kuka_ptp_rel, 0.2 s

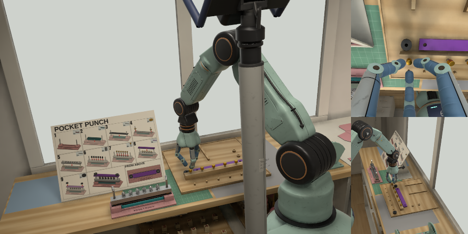R joints -13 34 104 -1 39 144, 484 109 76, 0 0 -100, -65 -76 0, 19, tips 0 -17 146, 16 8 146, -16 9 146. Torso joints 322. Base. Camera -601 646 787, 84 -38 -38, -44 -90 -7

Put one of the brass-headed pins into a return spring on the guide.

PTP_REL {A1 -0.03, A2 -0.02, A3 0.29, A4 -0.02, A5 -0.28, A6 0.05}
